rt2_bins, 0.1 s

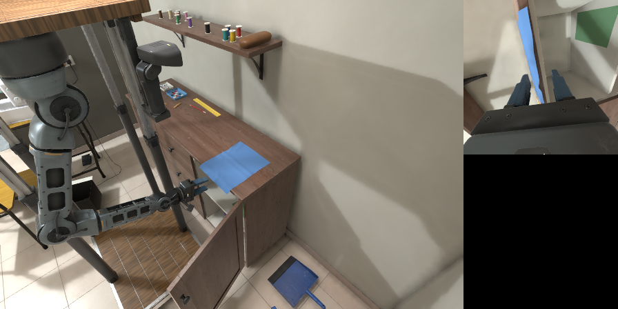R 354 351 795, 0 97 -25, 1 -25 -97, 44. Camera 1036 9 1650, -59 45 -67, 64 76 -5

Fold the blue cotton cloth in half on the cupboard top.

0 127 132 129 128 128 128 136
